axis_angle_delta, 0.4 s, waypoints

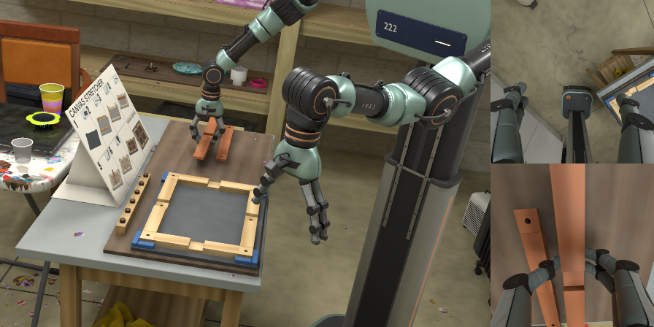R 120 -655 56, 0 0 -100, 62 -79 0, 27, tips 0 -22 145, 12 22 146, -12 22 146. L 639 93 339, 0 0 -100, 0 -100 0, 126, tips 0 75 145, 12 -74 147, -12 -74 147. Base. Camera 1392 623 891, -68 -58 -45, -69 71 13

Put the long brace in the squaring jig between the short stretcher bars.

right position: -0.1 0.1 1.6; rotation: 0.98 -0.20 0.04 0.1; gripper: 1.3; thumb: 0.0 3.1 -1.5; index: 0.0 -2.6 -1.0; middle: 0.0 -2.5 -1.0
left position: 0.0 0.0 0.0; rotation: 0.47 -0.87 0.14 0.1
base: 0.0 0.0 0.0
